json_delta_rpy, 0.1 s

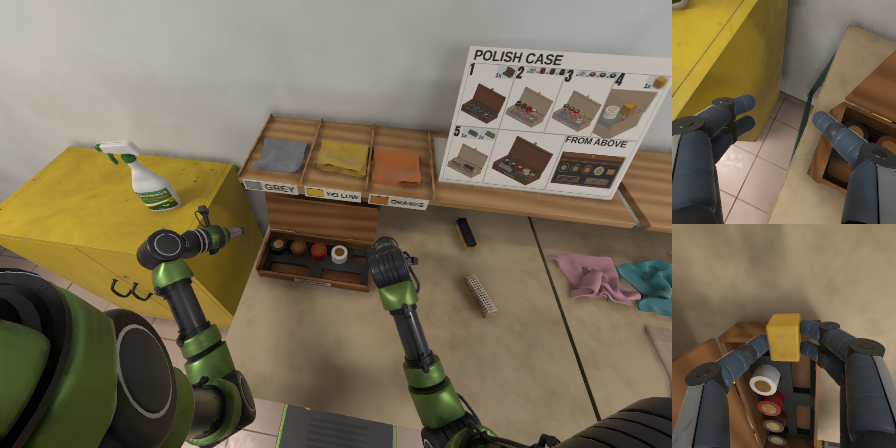R 494 -66 908, 19 -1 -98, -98 2 -19, 26, tips 0 -22 145, 12 22 146, -12 22 147. L 510 411 970, 63 23 -74, 34 -94 0, 56, tips 0 37 145, 12 -36 147, -12 -36 147. Base. Camera 105 12 1631, 59 9 -80, 14 -99 0

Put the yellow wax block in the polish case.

{"right": {"position": {"x": 6.6, "y": 6.9, "z": 0.2}, "rotation": {"roll": 0.0, "pitch": -0.2, "yaw": 0.2}, "grip": 0.09}}
